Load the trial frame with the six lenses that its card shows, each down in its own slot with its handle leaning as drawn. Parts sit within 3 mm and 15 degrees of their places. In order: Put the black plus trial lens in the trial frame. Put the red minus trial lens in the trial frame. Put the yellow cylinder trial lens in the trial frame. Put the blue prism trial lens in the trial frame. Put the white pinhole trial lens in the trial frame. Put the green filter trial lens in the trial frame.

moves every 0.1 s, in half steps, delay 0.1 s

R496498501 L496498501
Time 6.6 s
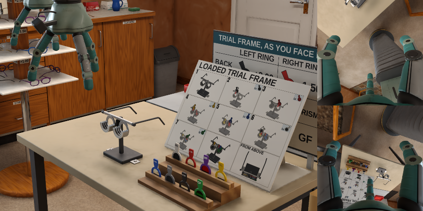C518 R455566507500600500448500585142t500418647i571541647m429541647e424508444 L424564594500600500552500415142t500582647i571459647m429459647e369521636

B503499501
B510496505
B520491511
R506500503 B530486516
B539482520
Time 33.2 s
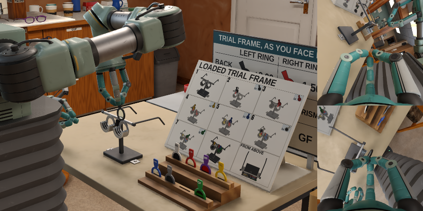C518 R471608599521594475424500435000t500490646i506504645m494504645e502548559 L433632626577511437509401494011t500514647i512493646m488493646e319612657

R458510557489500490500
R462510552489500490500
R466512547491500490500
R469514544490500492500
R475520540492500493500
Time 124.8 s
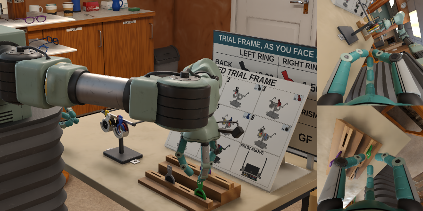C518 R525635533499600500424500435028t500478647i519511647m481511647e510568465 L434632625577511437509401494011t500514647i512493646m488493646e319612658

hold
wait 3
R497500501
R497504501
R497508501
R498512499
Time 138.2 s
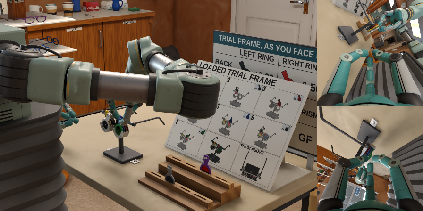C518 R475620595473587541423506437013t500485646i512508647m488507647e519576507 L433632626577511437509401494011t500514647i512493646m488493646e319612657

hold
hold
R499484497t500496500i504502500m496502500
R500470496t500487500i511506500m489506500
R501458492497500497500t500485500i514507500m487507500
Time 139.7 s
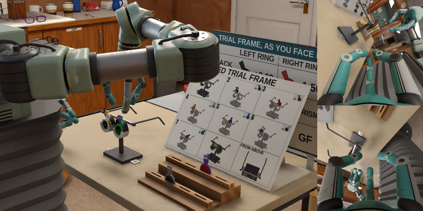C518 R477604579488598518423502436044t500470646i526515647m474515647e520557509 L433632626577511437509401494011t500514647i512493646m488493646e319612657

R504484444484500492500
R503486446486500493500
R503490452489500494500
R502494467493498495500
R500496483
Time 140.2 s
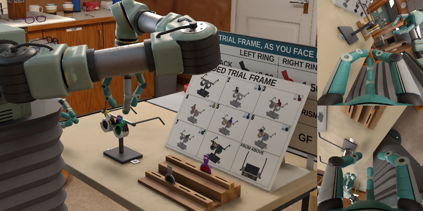C518 R478602568494600508424500435044t500470646i526515647m474515647e519551504 L433632625577511437509401494011t500514647i512493646m488493646e319612657

R498498493498500499500
R498498499
R498498499
Rt500496500i504502500m496502500 L498496499t500504500i504498500m496498500
R499496491t500487500i511507500m489506500 L494486500t500513500i512493500m488493500
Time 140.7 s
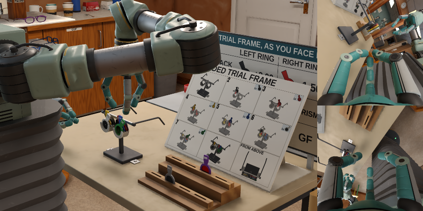C518 R478602567494600507424500435045t500469646i526515647m473515647e519551504 L433632626577511437509401494012t500515647i512493646m488493646e319612657

R500492487498500499500t500479500i518511500m482510500 L490474503t500520500i518489500m482489500
R501490481499500497500t500475500i523513500m478513500 L483462506t500525500i523487501m477487501
R499490478497500497500t500473500i525514500m476514500 L480456508t500527500i525486501m475486501
R498490476t500472500i525514500m475515500 L475452510t500527500i525486500m475486500
R499486474497500497500t500477500i522513499m478513499 L472448511t500528500i525485500m475485500
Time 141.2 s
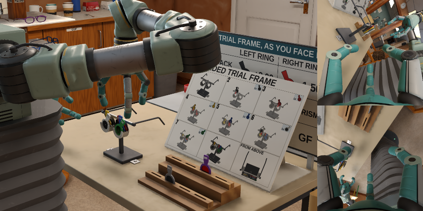C518 R479601564495600505424500435107t500438647i553530648m448530647e519550503 L431626627577511437509401494073t500546647i538478647m462478647e316608659

R500486472 L470446512t500528499i525485499m475485499
R498484470497500497500t500494500m493504499 L468444512t500525499i522487499m478487499
R499486468496500499500t500497500 L464446512t500514499
R501486468497500497500 L461450513
R501486468497500497500 L459452513t500501500
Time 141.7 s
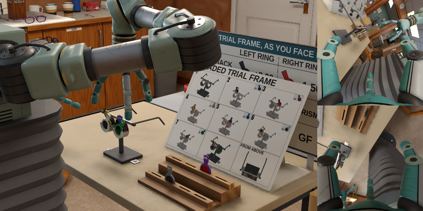C518 R479598558497600503424500436142t500418647i571541646m429541646e518548497 L423614630577511437509401494142t500581646i571459646m429459646e309596660

R500486470497500497500 L458456510
R500486472496500499500 L459458508
R501486475496500499500 L459460508
R500488477496500499500 L464464506
R499490480 L468470505
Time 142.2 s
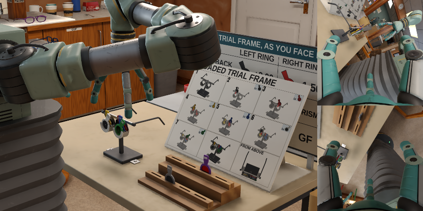C518 R479595553499600501424500435142t500417647i571541646m429541646e517546494 L416607633577511437509401494142t500582646i571459646m429459646e303585660

L478482502
R498496493
L494496498
hold
hold
hold
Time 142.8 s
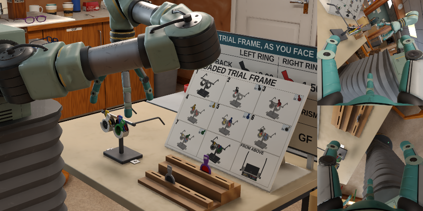C518 R479595551499600500424500436142t500417647i571541646m429541646e517545492 L412604633577511437509401494142t500582646i571459646m429459646e300576660

hold
L497498497
hold
hold
L497496497
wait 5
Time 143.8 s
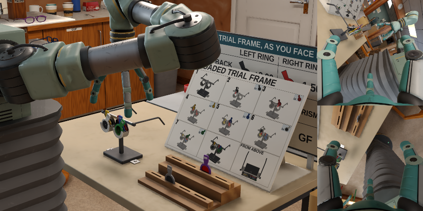C518 R479595551499600500424500436142t500417647i571541646m429541646e517545492 L412604633577511437509401494142t500582646i571459646m429459646e300576660

hold
hold
hold
hold
hold
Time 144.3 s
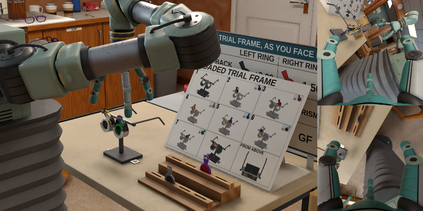C518 R479595551499600500424500436142t500417647i571541646m429541646e517545492 L412604633577511437509401494142t500582646i571459646m429459646e300576660

done
